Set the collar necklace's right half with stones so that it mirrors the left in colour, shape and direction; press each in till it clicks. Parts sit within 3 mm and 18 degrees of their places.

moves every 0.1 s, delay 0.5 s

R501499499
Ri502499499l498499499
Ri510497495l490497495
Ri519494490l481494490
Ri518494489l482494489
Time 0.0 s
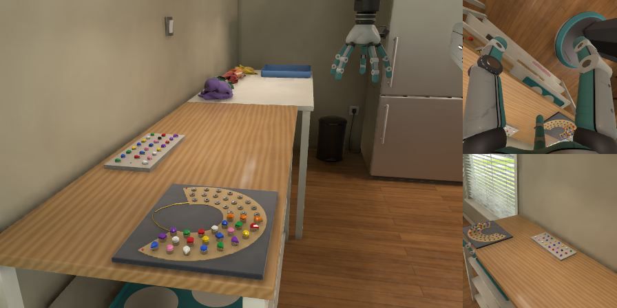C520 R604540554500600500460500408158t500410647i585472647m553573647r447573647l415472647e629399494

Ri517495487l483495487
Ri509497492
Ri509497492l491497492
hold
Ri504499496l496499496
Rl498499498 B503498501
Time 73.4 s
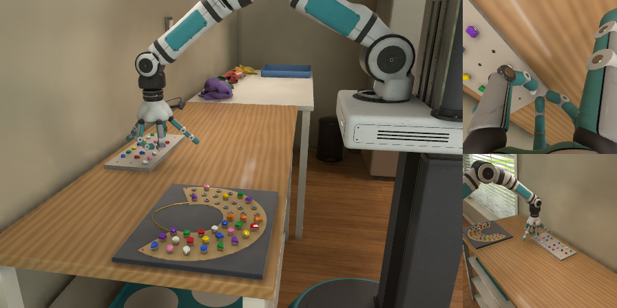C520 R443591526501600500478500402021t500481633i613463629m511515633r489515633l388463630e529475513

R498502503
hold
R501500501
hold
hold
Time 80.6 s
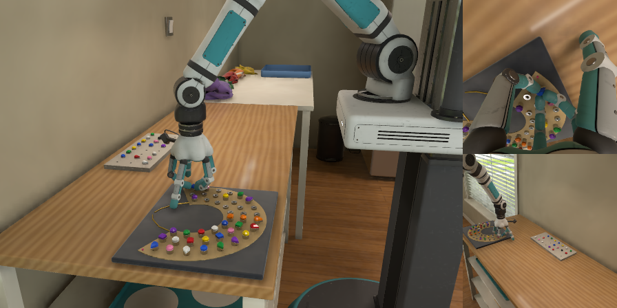C520 R477602472500600500600500495010t500488632i595469642m507510632r492511633l399467639e541460487

R501492500t500501500r501498499l502501501
R501490501
R501489501r501499499l503501502
R501490501t500501499m499499499r501499499
R501493500
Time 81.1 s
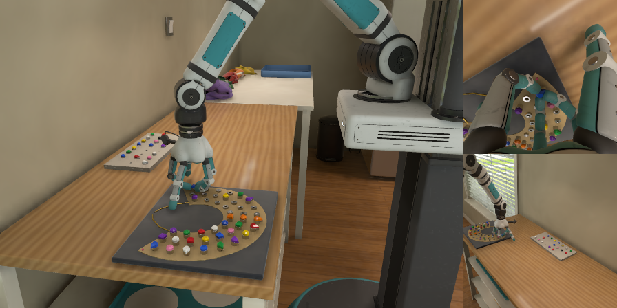C520 R477602473500600500600500495010t500488632i601467639m508511632r492512632l395466636e540460487

R501496500t500500501i512496491m500500501r500500501l489496491
R501498501t500503501m498497501r502497501
R501498501
Rt500504500m497496500r503496500
Rt500504500m495496501r504496500
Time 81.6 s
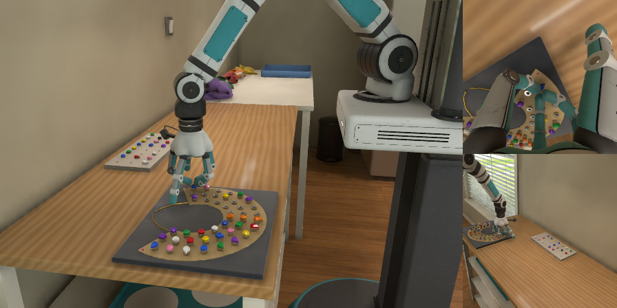C520 R477598472500600500600500495007t500489631i601467638m507509631r493510632l398467638e543458487

R500498502500501500500t500497500m500502499r500501499
R497493505500506500500t500493500m502506498r498505498
R492487511500513500500t500490500m504509498r496508499
R484486520500522500500t500491500m504508500r496507500
R476488530500530500500
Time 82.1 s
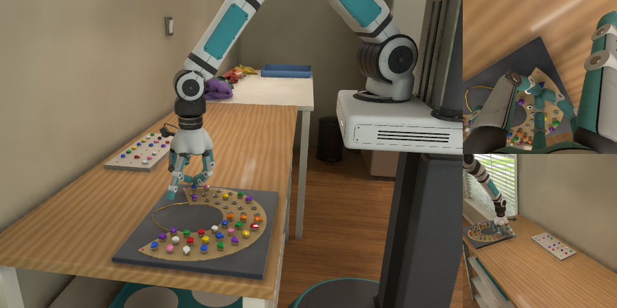C520 R477597472500600500600500495002t500492632i611464631m507507633r493507633l388463629e543458487

R468491539500534500500
R463493545500534500500
R461494548500534500500
R460496548500534501500
R460498548501534501500
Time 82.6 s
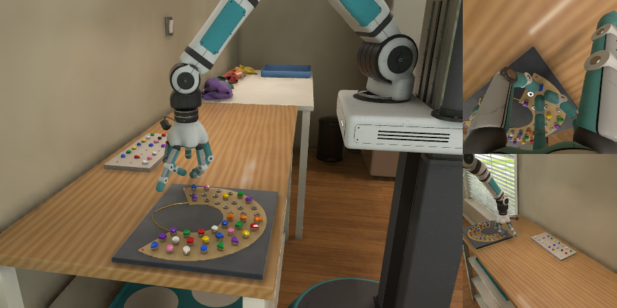C520 R472593479500600500595500470019t500482632i611464631m510514632r490514633l387463629e542458492

R461500548501534500500
R461502548500534500500
R461504547500534501500
R466506542501534501500
R473507534501533501500
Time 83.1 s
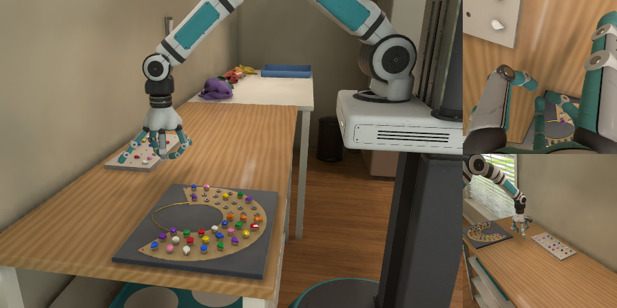C520 R453590501501600499563499422022t500481632i611464631m511516633r489515633l387463629e534465501

R482509522501525501500
R490509513500515501500
R496507506500508501500
R499503504500504500500
R500501502
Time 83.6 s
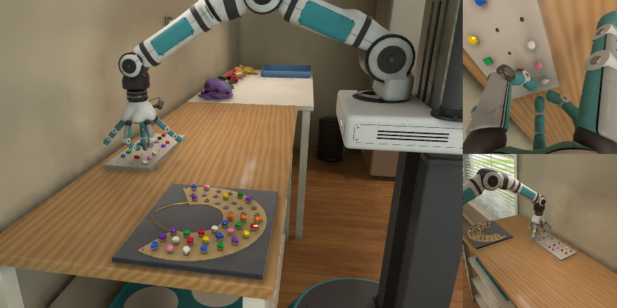C520 R432592526501600499503499400022t500481632i611464631m511516633r489515633l387463629e523485512

hold
R501499500500500501500
hold
hold
hold
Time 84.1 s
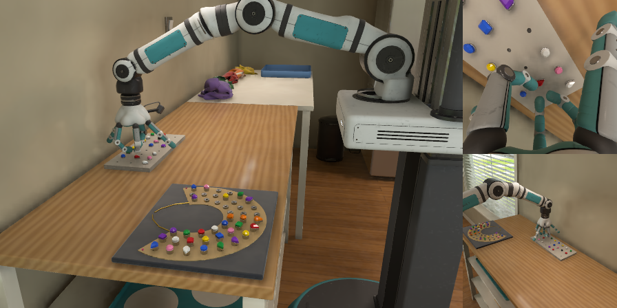C520 R426596532501600500475500403022t500481632i611464631m511516633r489515633l387463629e520495516

R501505501
R500512500
R501515500
R501513500
R501507501
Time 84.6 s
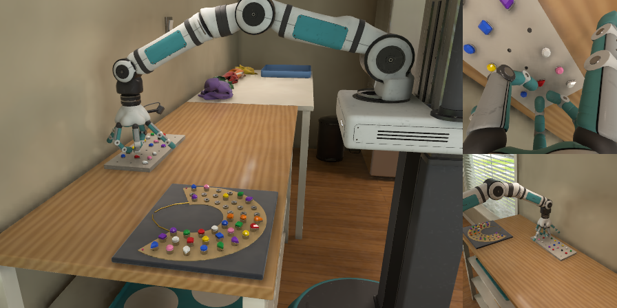C520 R426596533500600500475500403022t500481632i611464631m511516633r489515633l387463629e520495516

hold
hold
Rt500502500m499498500r502498500
Rt500505500m497496500r503496500
Rm497496500r503496500
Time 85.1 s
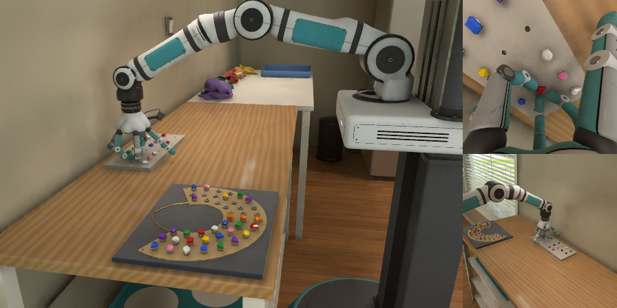C520 R426603532500600500475500403022t500481632i611464631m511516633r489515633l387463629e518499516

Rt500505500m497495499r503496499
Rt500501500m499498499r501498499
Rt500506496i499500500m496495496r504495496l503501503
Rt500511491i497501503m493491492r507491492l506502505
Rt500513489i494502505m493490490r508490490l506502505
Rt500511491i494502505m493491492r507491492l506502505
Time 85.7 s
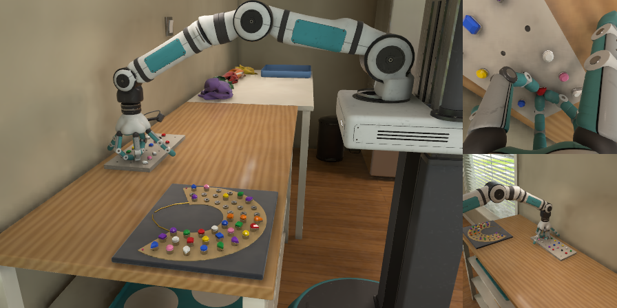C520 R426603533500600500475500403014t500485632i611464631m509513633r491512633l387463629e518499516

R501497500i494502504l506502505
R501495500t500511492i495502504r506491493l506502505
R501493501t500510492i495502503l506502504
R502490501i495502503m493492493r505492493l506502504
R502486501t500509493i497501502l506502504
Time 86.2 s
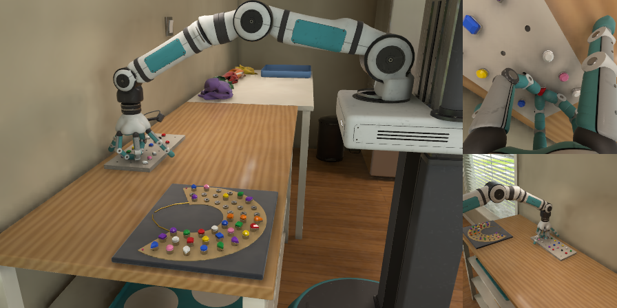C520 R426603533500600500475500403008t500488631i607465634m508510632r493509632l392465633e518499516

R501484500i495501503m494493493l506502503
R501489500t500508494m494493494r505493494
Ri497501501l503501502
Rm494494494r504494494l504502502
Ri498501501
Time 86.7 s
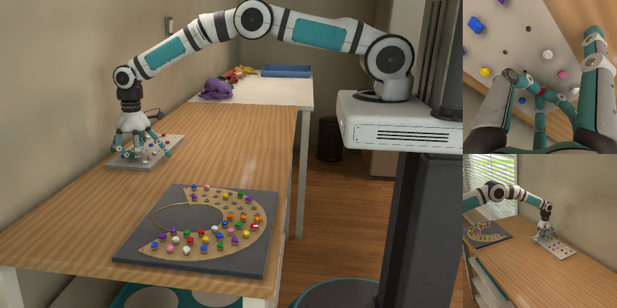C520 R426600533500600500475500403008t500488632i598468641m508510632r493509632l402468641e519496516

R502498500i496501502r504494495l502501501
R506495496t500507495l501500500
R511491490500499500500
R521490480500498500500
R530491470500498500500
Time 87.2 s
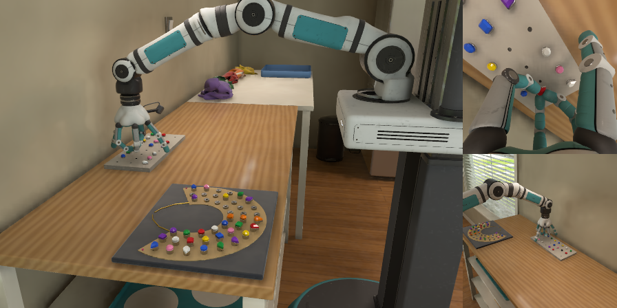C520 R426596532500600500475500403008t500488632i593470643m508510632r493509632l409470645e519495516

R539491461500498500500
R545492455500498500500
R548494452500498500500
R549495452500497499500
R548496452
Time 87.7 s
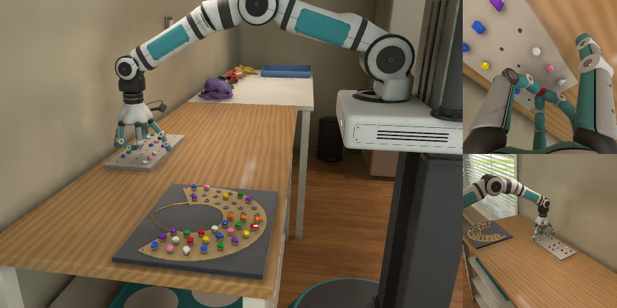C520 R431594528500600500476500403008t500488632i590471645m507510632r493509632l411471645e522487513

R548497452499498499500
R548498452499497499500
R548498453
R548499452500498499500
R548500452500497500500
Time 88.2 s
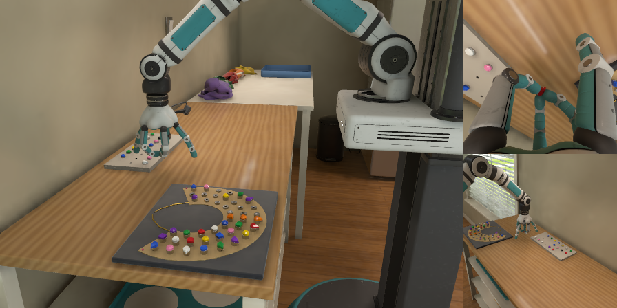C520 R456590501500600500481500402008t500488632i590471645m507510632r493509632l411471645e537462499

R548501452499497500500
R548502453499498499500
R548503453499498499500
R547503453499497499500
R541504458
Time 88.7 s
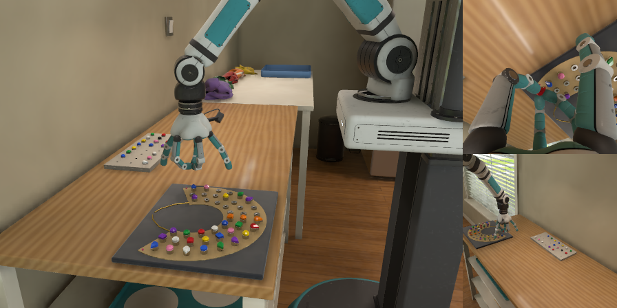C520 R479590477500600500484500401008t500488632i590471645m507510632r493509632l411471645e548453490

R534505466499498500500
R523507478
R513506487m495495495
R506505494500499499500
R503502498
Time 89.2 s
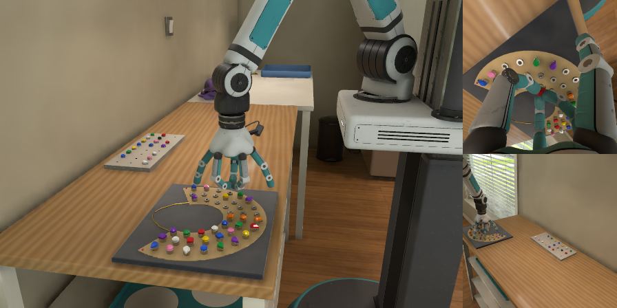C520 R505592451500600500489500401008t500488632i590471645m507510632r493509632l411471645e560447479

hold
R501499500499500500500
hold
hold
hold
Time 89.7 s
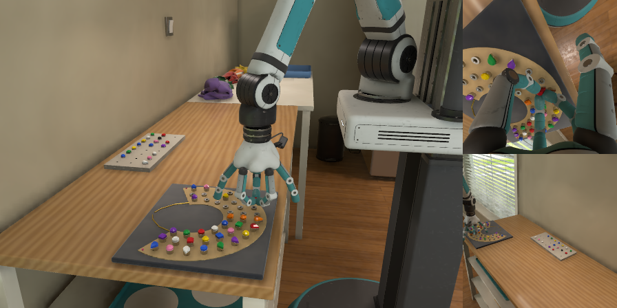C520 R516595439500600501492501400008t500488632i590471645m507510632r493509632l411471645e563448472

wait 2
R501506501t500505496m496496497r504496497
R502513501t500504497m496497497r503497497
R502513500t500503498m497498498r502498498
R501508500
R501506501t500502498i501500499m498499498l498499499
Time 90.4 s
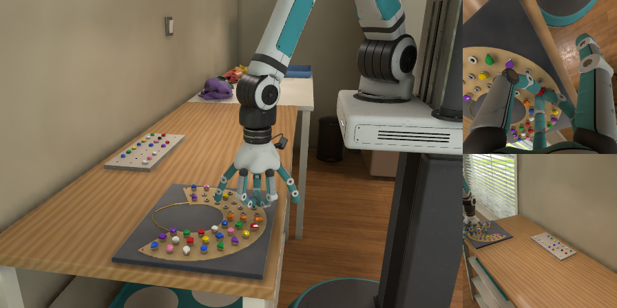C520 R516595439500600500492500400008t500488632i590471645m507510632r493509632l411471645e563448472

R501506501i503499498r502499498l497499499
R501506501i505499497m498499499r502499499l495498498
R500507501t500502499i506498497l495498497
R500507501i505498497r501499499l494498497
Rt500501499i504499498m499498499l493498496
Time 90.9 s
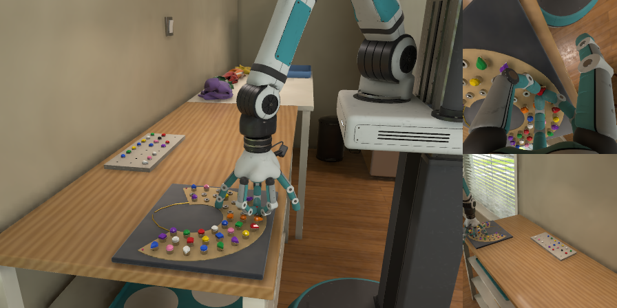C520 R516600439501600500492500400009t500487632i590471645m507510632r493510632l411471645e560451470

R500502502i504499498r501499499l493498496
R499499502l492498496
R499496502i502499499
R500492502
R501490501i501500499l499500499
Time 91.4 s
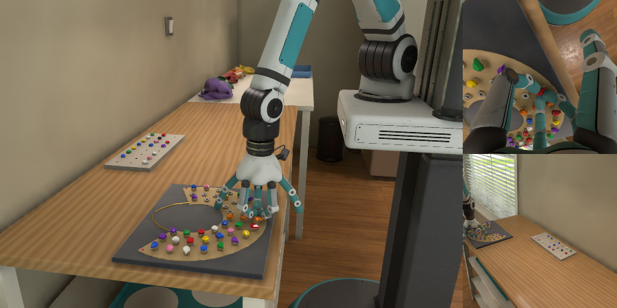C520 R517602438498600500492500400009t500487632i596469641m507510632r493509632l408469643e559451469

R501490501i501500499l499500499
R501493501
R501496501t500501501i513496490m498498500r501499501l487496490
Rt500503501m497497500r502497501
Rt500503501m497496500
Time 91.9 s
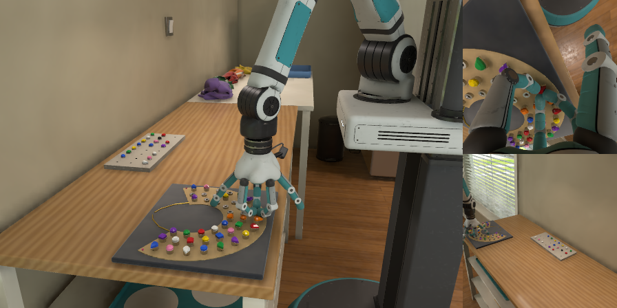C520 R516600439500600500492500400008t500488631i600467639m508510633r493509632l400467639e560450471

Rt500504501m496496501r504496501
Rt500504501m495495502r505496502
R500498501t500498500m500502498r500503499
R498494506500503500500t500494499m502506496r497507498
R494490513500508500500t500491500m504509498r496509498
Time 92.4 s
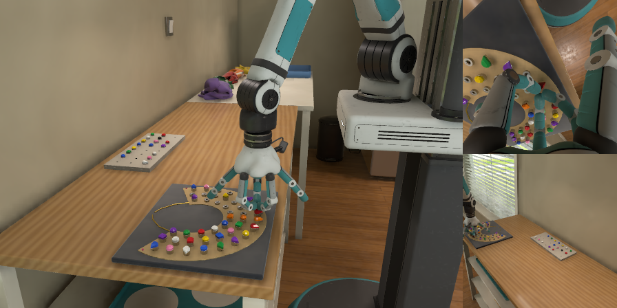C520 R516597439500600500492500400005t500489632i610464632m507508633r493508633l390464632e561449471

R486489525500514500500t500491500m504508499r496508499
R479491536500518500500
R473492546500519500500
R469493553500520500500
R467494557501520501500
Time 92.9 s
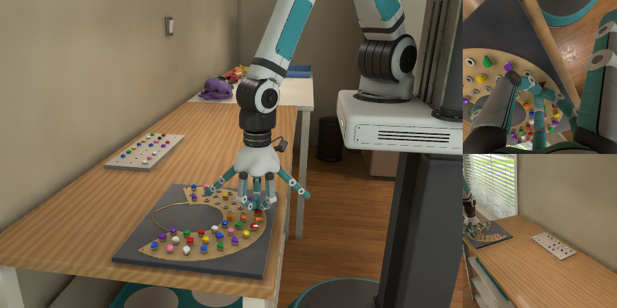C520 R515596440500600500489500401008t500488632i613463629m508509633r492509633l387463629e562448473

R466494558501520501500
R466495557501520500500
R466496557501520500500
R466497557501520501500
R467498557501520501500
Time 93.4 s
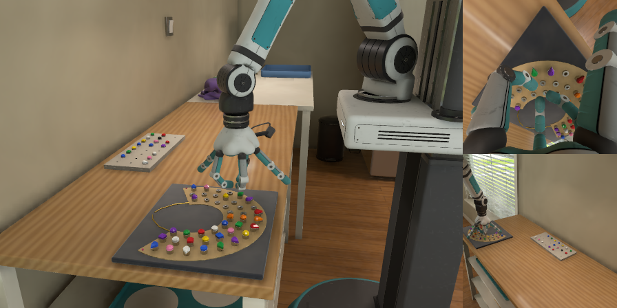C520 R502592463501600499456499410022t500481633i613463629m511515633r489515632l387463629e558447486

R467498557501520500500
R466499557501520500500
R466500557500520501500
R467501557500520501500
R467502558501520500500
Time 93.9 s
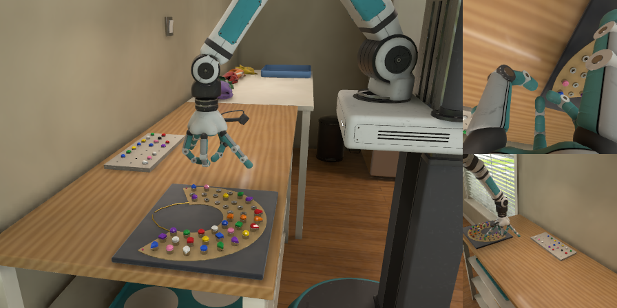C520 R483590494500600499426500433022t500481633i613463629m511515633r489515632l387463629e549451499

R466503557501520500500
R466504557501520501500
R468505556501520501500
R472505549501520501500
R477506540500519501500
